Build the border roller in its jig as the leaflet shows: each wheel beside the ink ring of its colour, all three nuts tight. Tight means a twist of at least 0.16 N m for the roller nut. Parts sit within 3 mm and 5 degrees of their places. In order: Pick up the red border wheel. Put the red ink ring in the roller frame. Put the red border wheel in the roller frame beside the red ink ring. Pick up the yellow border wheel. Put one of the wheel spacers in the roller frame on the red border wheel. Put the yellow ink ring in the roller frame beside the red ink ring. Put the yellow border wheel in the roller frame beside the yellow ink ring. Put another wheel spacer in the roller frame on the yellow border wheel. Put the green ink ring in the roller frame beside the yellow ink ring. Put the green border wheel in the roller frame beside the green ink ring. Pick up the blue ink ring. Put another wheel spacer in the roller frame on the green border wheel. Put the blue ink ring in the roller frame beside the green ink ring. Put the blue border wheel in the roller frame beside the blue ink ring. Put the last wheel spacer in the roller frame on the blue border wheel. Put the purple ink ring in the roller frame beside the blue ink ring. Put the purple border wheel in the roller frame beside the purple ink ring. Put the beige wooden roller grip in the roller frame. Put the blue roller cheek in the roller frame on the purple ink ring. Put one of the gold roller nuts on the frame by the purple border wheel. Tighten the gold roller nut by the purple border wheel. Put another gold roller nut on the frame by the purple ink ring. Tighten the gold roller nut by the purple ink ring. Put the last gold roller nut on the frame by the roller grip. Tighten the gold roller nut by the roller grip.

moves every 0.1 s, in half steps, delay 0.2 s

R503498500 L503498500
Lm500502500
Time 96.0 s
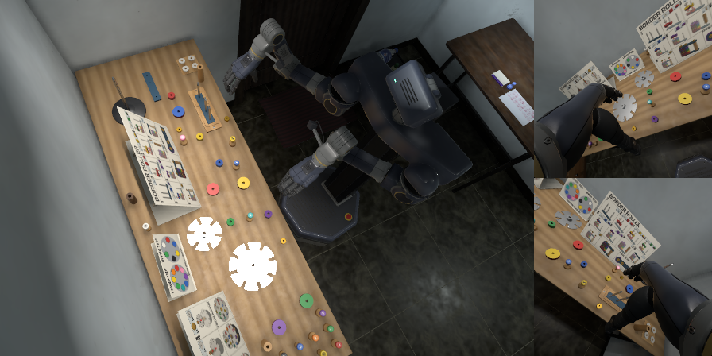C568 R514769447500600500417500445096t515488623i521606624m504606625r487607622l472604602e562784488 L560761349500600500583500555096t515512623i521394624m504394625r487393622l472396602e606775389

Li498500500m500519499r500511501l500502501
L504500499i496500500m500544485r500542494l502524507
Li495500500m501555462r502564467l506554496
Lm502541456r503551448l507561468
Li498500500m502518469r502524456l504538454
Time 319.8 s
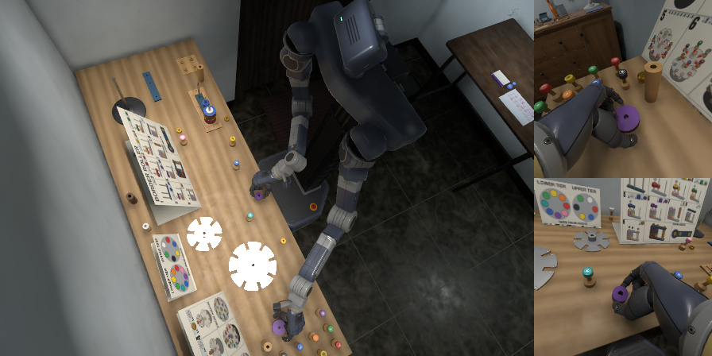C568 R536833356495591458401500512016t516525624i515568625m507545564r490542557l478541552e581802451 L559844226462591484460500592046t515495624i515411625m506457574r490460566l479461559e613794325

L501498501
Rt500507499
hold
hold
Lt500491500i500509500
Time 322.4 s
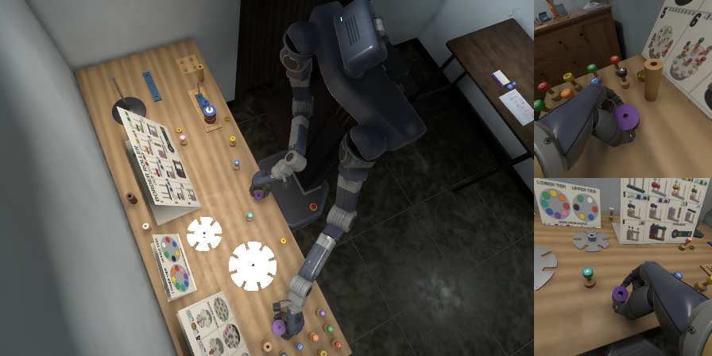C568 R536833356495591458401500512016t516526624i515569625m507545564r490542557l478541552e583802450 L559844226462591484460500592033t515486624i515421625m506456563r490458556l478459551e613795325

R509492513500498500500e528488504 L498482504
R526482531500496500500 L495456507
R535478550500492500500 L494436508499502501500
R537480561500488500500e482510571 L494424511499506501500e512492489
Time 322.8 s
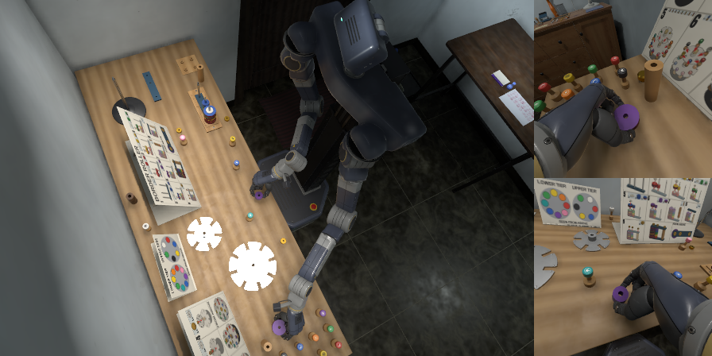C568 R537833356496591458401500511016t514526624i515568625m507545564r490542557l478541552e591799450 L559843226462591484460500592033t515486624i515421625m506456563r490457556l478459551e613794325

R533480565500488500500e511492571 L494422511500506500500
R527482573500488500500t502507499e548470576 L495420513500506500500
R518488584500488500500e562454585 L494416517500506500500
R509492595501486499500e550446593 L495410524500508500500
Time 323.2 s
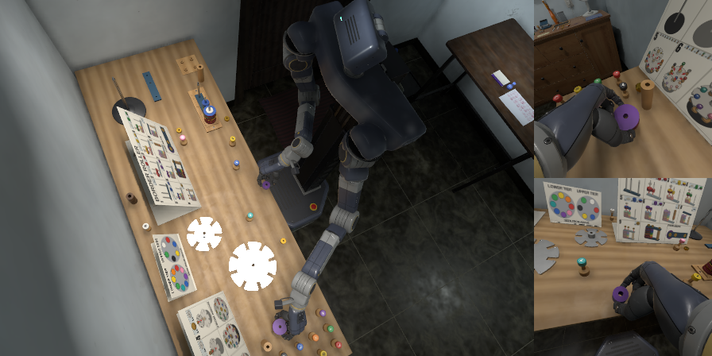C568 R545828368499590457400500503016t514526624i515568625m507545564r490542557l478541552e589800465 L557828228461591484463500593033t515486624i515421625m506455563r490457556l478459551e615793324

R499494602503486500500 L492404532500510500500
R490498607501486501500 L491404541501510501500
R479498607500486500500 L487406548503512500500
R469492602500486500500 L484412553501514499500
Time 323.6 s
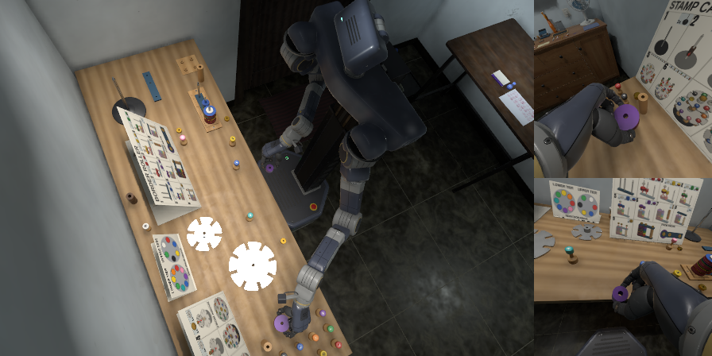C568 R547826388504591458400501492016t515526625i515569625m507545564r490542557l478541552e601788486 L556808233460591486469501595033t515486624i515421625m506455563r490457556l478459551e616791321

R461488596501486501500 L481420561500514500500e502486482
R451486589501486501500 L479432571500514500500e503488486
R440480585501486501500 L481444583500516500500e500496494
R436476575500488500500 L481458586501516501500e496502501
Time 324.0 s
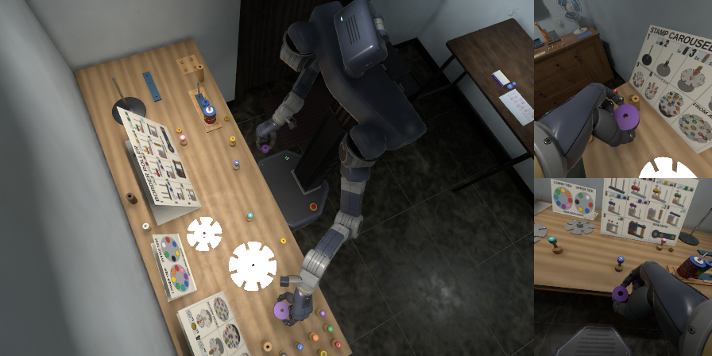C568 R540824413509591459402500479016t515526625i515569625m507545564r490542557l478541552e596769512 L552787247459591491479500598033t515486624i515421625m506455563r490457556l478459551e616788317

R444480557500492500500 L483474573503512500500e496504504
R452484542501494501500e462462530 L486484559501510499500e496502504
R456486538501494501500e510486502 L489488553500510500500e496504504
R453484541501492501500e527500491 L489490559501510501500e494508508
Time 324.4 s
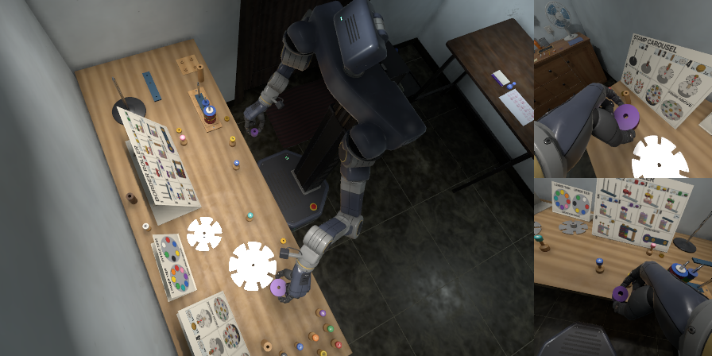C568 R527819428513590460405501470016t515526625i515569625m507545564r490542557l478541552e580757526 L548779264459591495489500599033t515486624i515421625m506455563r490457556l478459551e616789317

R447482543500492500500e517506492 L489492570501510501500e493508510
R443480544500492500500e499508499 L487492577500512500500
R433476551500490500500e479508503 L482494590501514499500
R420472558500488500500e466514504 L479496601501516499500
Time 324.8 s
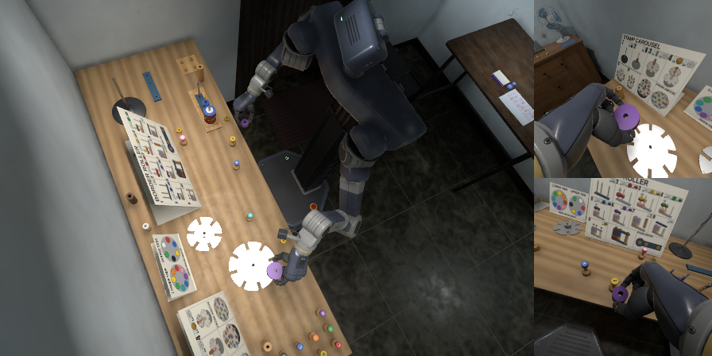C568 R517816435515591461406501465016t515526625i515569625m507545564r490542557l478541552e583757525 L546777276458591498496500600033t515486624i515421625m506455563r490457556l478459551e615790319

R414472557499488501500e461532496 L477496602500516500500
R414472555499488501500e455554484 L475498605500516500500
R416474553499486501500e444562478 L472496602503516500500e468494489
R419476553500488500500e434556476 L469492599501518501500e484446433
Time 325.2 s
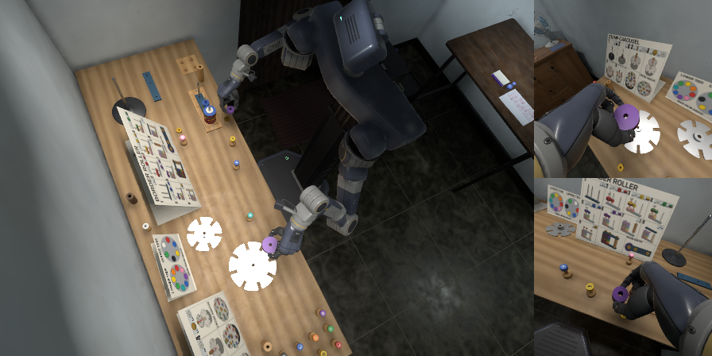C568 R497810449519591463410500456016t515526625i515569625m507545564r490542557l478541552e574764524 L540776300458591503509501600033t515486624i515421625m506455563r490457556l478459551e609793322

R423484549500490500500e432552473 L468492601500518500500e492394385
R435494541500490500500e436546469 L473496598501516499500e464368387
R459512527501494501500e460538472 L473498598503516500500e430374418
R481526512501498501500e484524480 L471498598503516500500e403390454
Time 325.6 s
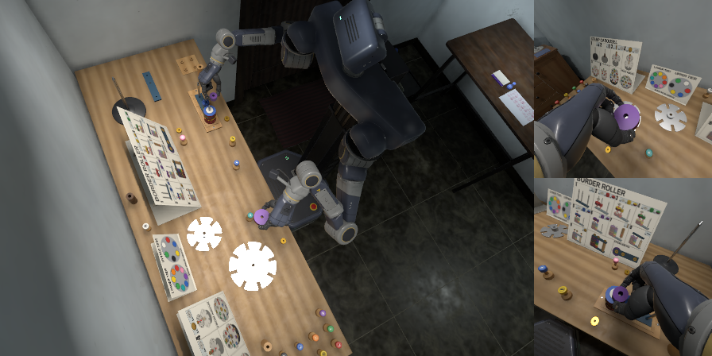C568 R479806460523591464415500447016t515526625i515569625m507545564r490542557l478541552e559776518 L533775323459591508521501598033t515486624i515421625m506455563r490457556l478459551e604773302

R494520505 L465496598501518499500e386404483
L461494599501518499500e381416504
L459498597503518500500e387420525
L458502596503518500500e397418538
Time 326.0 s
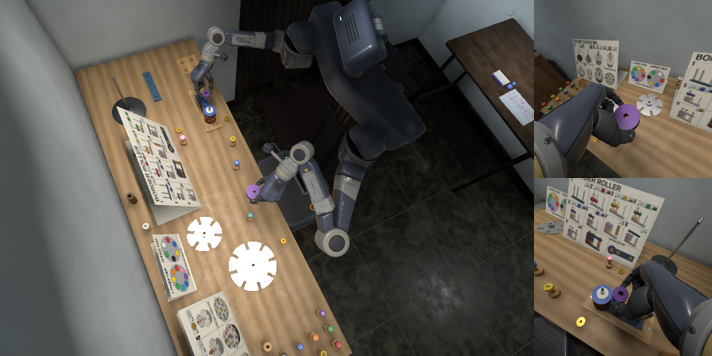C568 R475810463523591465416500446016t515526625i515569625m507545564r490542557l478541552e557779515 L525775345461591513534501594033t515486624i515421625m506455563r490457556l478459551e579751298

L455510593500518500500e406422546
L457518589500518500500e420446555
L461534582503518500500e440484553
L466548575503518500500
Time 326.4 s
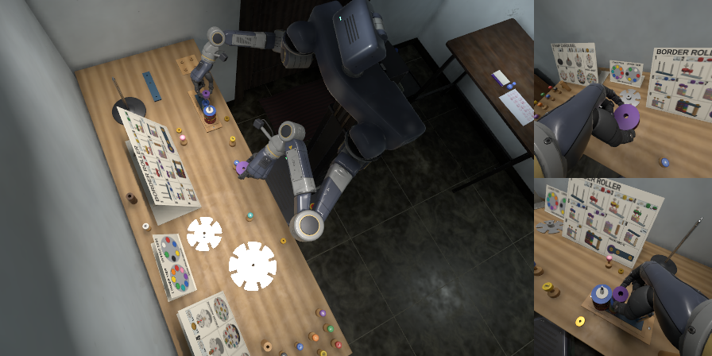C568 R475810463523591465416500446016t515526625i515569625m507545564r490542557l478541552e558779515 L515776367463591518546501589033t515486624i515421625m506455563r490457556l478459551e557736308

L469560564501516501500
R503498497500498500500 L469568555501514501500e472530540
L473580550500514500500e482548536
R503498500 L477590543500514500500e490556531
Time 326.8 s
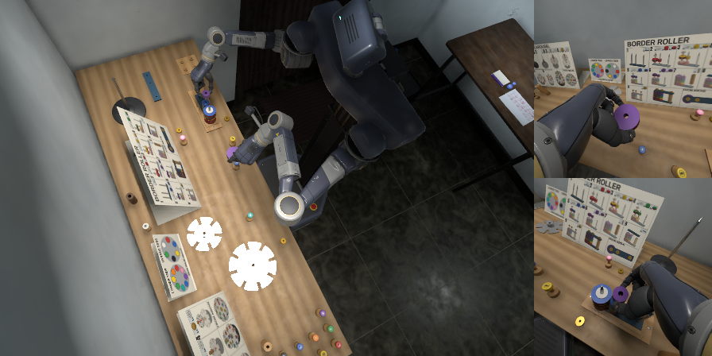C568 R475810463523591465416500446016t515526625i515569625m507545564r490542557l478541552e557779515 L507788383466591524556500583033t515486624i515421625m506455563r490457556l478459551e548740319

L482594533501512501500e496550525
L483590523501510501500e501544521
L488574517500508500500e501536518
L494552511e499524514
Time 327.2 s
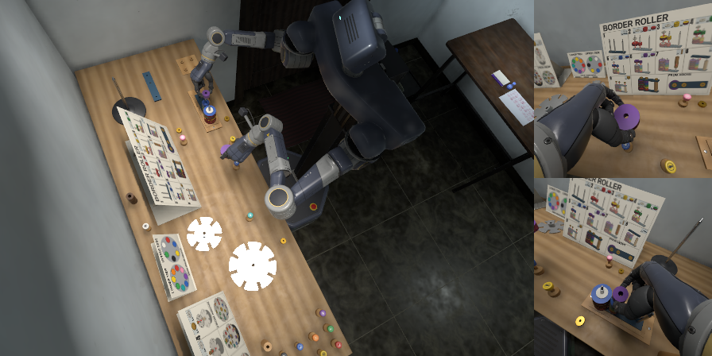C568 R475810463523591465417500445016t515526625i515569625m507545564r490542557l478541552e557779516 L501808393468591527564499577033t515486624i515421625m506455563r490457556l478459551e546751325

L500526506501502501500
L503508500
hold
L501498499
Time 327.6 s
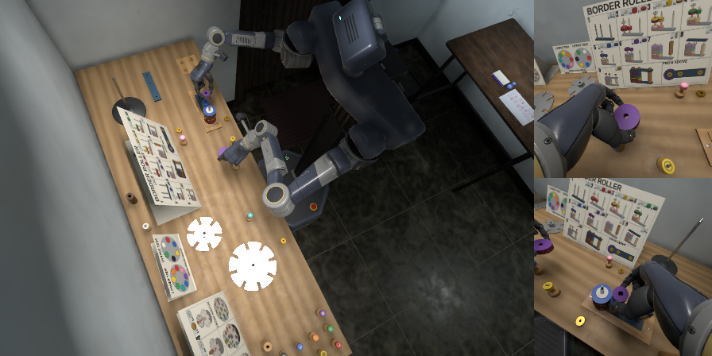C568 R475810463523591465417500445016t515526625i515569625m507545564r490542557l478541552e557779516 L499818395469591528566500575033t515486624i515421625m506455563r490457556l478459551e546755327

hold
hold
R503498497 L503498497
L504500496
R504496496
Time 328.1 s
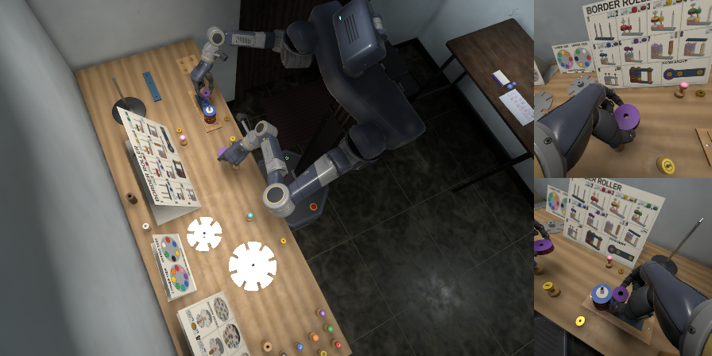C568 R475810463523591465416500445016t515526625i515569625m507545564r490542557l478541552e557779516 L499818395469591528566499575033t515486624i515421625m506455563r490457556l478459551e546755327

hold
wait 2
R501500499
R497502497 L501498499
R496502496
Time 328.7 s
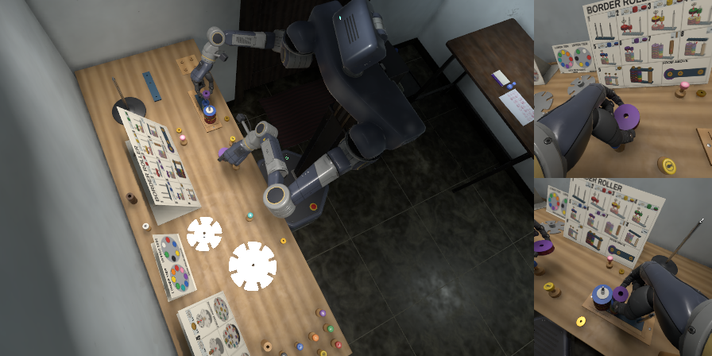C568 R475810463523591465416500445016t515526625i515569625m507545564r490542557l478541552e557779516 L499818395469591528566499575033t515486624i515421625m506455563r490457556l478459551e546755327

R499502496499502501500
R500502497
R501506499500500500500
R501508499
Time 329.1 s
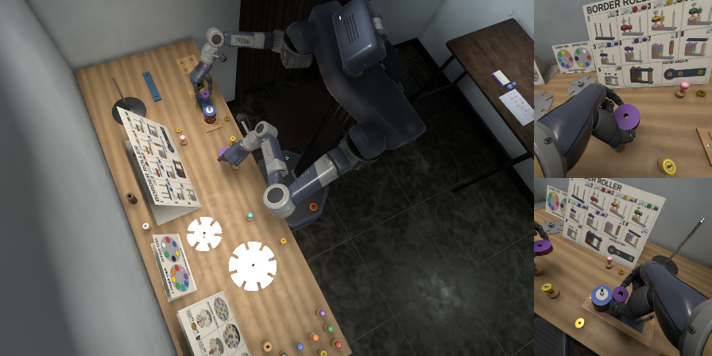C568 R474811462523591464416500446016t515526625i515569625m507545564r490542557l478541552e557780515 L499818395469591528566499575033t515486624i515421625m506455563r490457556l478459551e546755327

R503510500t500507498
R504510499
R504508499
R503508500
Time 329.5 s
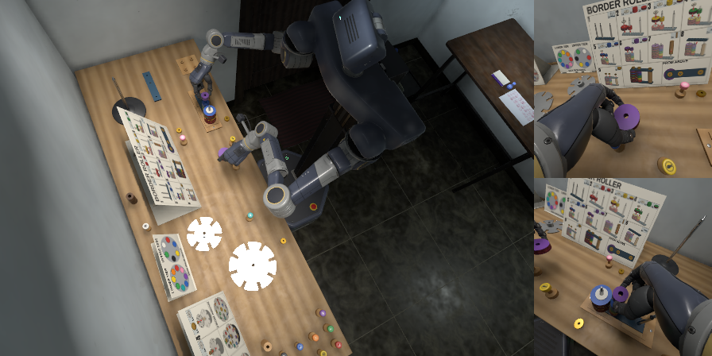C568 R474812462523591465416500445016t515526625i515569625m507545564r490542557l478541552e557780515 L499818395469591528566499575033t515486624i515421625m506455563r490457556l478459551e546755327

R503508500
R503508497
R501508499
R503508500
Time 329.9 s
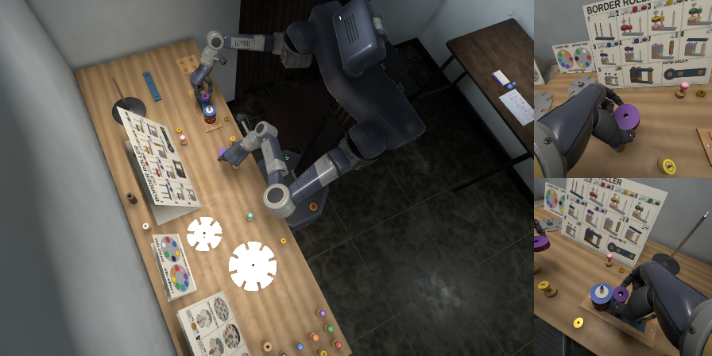C568 R474815462523591465416500445016t515526624i515569625m507545564r490542557l478541552e557781514 L499818395469591528566500575033t515486624i515421625m506455563r490457556l478459551e546755327

R503508500
R503506500
hold
R501500499
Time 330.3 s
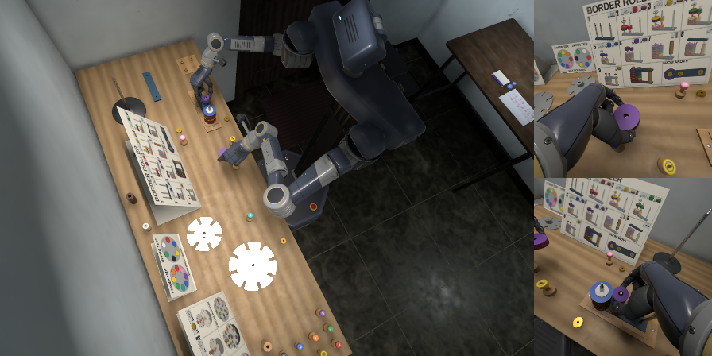C568 R474817462523591464416500445016t515526624i515569625m507545564r490542557l478541552e558782513 L499818395469591528566499575033t515486624i515421625m506455563r490457556l478459551e546755327

hold
hold
R503510500
R504522499
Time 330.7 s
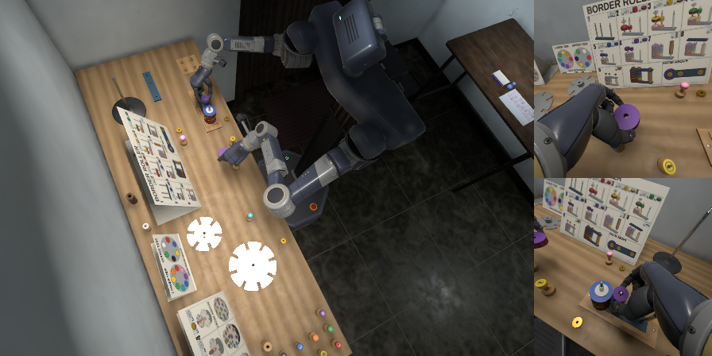C568 R474818462523591465416500445016t515526624i515569625m507545564r490542557l478541552e558782513 L499818395469591528566499575033t515486624i515421625m506455563r490457556l478459551e546755327

R504516499
hold
hold
Rt501505499i501495499
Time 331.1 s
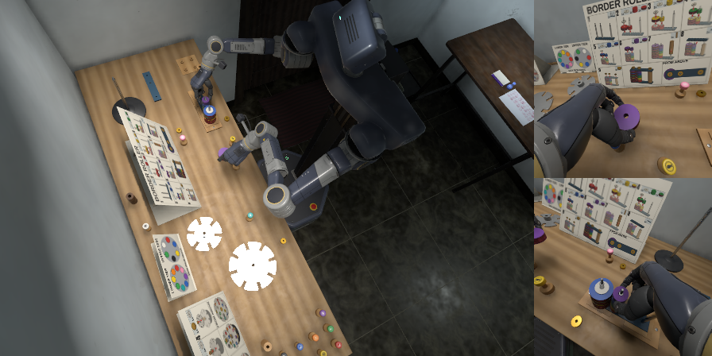C568 R474821462523591465416500445016t515526624i515569625m507545564r490542557l478541552e558783512 L499818395469591528566499575033t515486624i515421625m506455563r490457556l478459551e546755327

Rt500502500i500498500
Rt500499500i500501500
Rt500498500i500502500
Rt500497500i500503500
Rt500496500i500504500
Rt500495500m500499504r500499504l500499503
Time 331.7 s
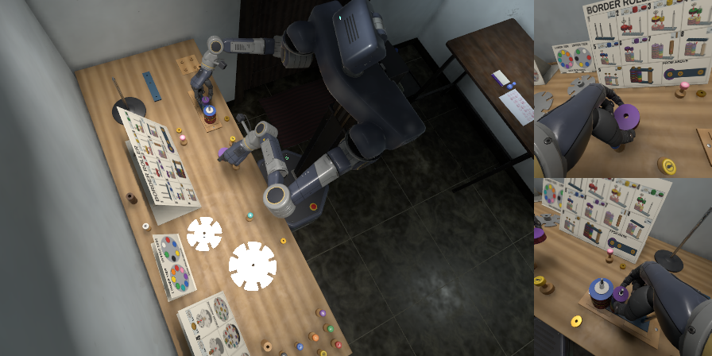C568 R474821462523591465416500445019t515524624i515571626m507545564r490542557l478541552e558783512 L499818395469591528566499575033t515486624i515421625m506455563r490457556l478459551e546755327

Rm500500506l500499504
Ri500501500m500500506l500499503
Rm500500506r500500502l500500502
Rr500500502l500500502
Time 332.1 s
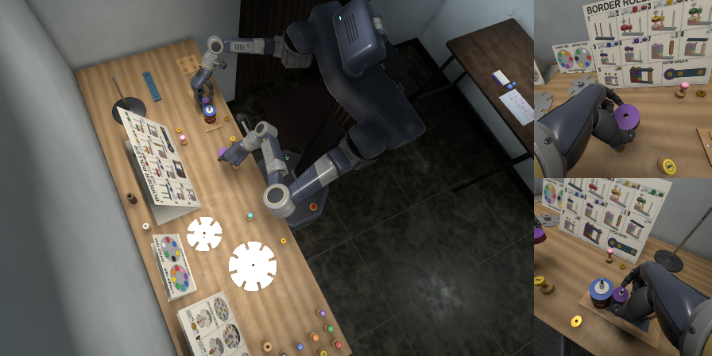C568 R474821462523591465416500445025t514520624i515574626m507544569r490541561l478540555e558783512 L499818395469591528566499575033t515486624i515421625m506455563r490457556l478459551e546755327

hold
R501496499m500500501r500500502l501500502 L501496501
R503480500r500500502 L492488518
R503466500r500500502 L479480539
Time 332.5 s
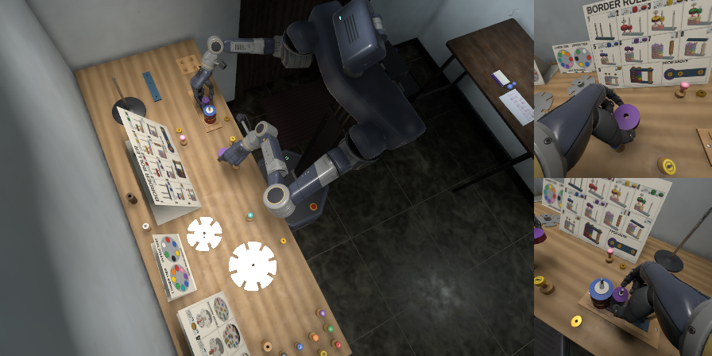C568 R474821462523591465416500445025t514519624i515575626m507544573r490541563l478540558e558783512 L499818395469591528566499575033t515486624i515421625m506455563r490457556l478459551e546755327

R501462504l500500501 L475476564e466492561
R495464507r500499501l500499501 L474474581e461488579
R480486513 L475474591e467492588
R461510520 L475476591500498500500e472494591
